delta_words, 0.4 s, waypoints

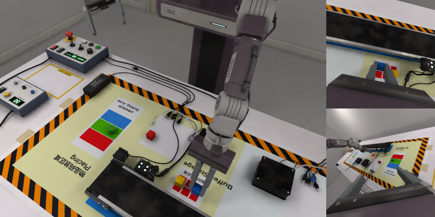R -201 441 845, 32 53 -78, -94 29 -19, 110. L 106 651 304, -25 89 -39, -84 0 54, 24. Camera 1456, 1 73 69, 100 -1 0

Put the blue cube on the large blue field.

R right 0 tipaway 0 L left 98 up 15 away 105 cw 13 tipright 1 close 10
